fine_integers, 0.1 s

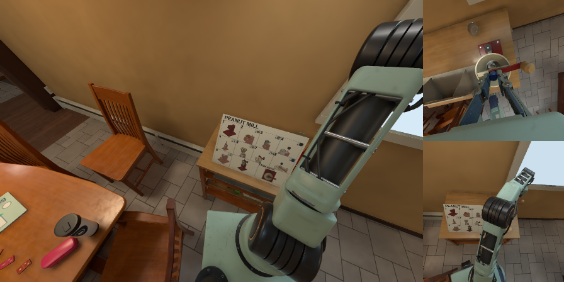R 449 -384 290, 0 0 -100, -31 -95 0, 21. Base. Head 5 52. Camera -6 142 764, 61 5 -79, 9 -100 0
44907,-38430,28951,31014,-4934,24,2058,0,0,0,882,9069

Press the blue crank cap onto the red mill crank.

44898,-38428,28957,31011,-4946,-28,1218,3,0,0,886,9069
